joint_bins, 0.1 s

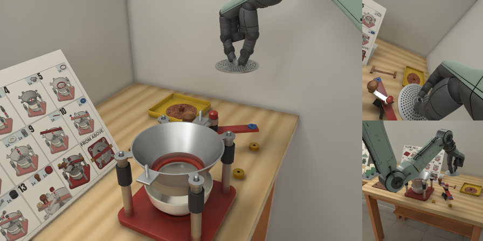R joints 6 6 115 2 -85 -3, 592 -28 249, -1 0 -100, 100 -5 -1, 4, tips 19 39 148, 22 70 150, 8 54 76, -14 51 67. Torso joints 840. Base. Camera 129 505 482, 68 -54 -50, -63 -78 -2

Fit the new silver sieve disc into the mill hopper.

128 128 128 128 128 128 0 128 128 128 128 128 128 128 128 128 128 128 128 128 108 128 136
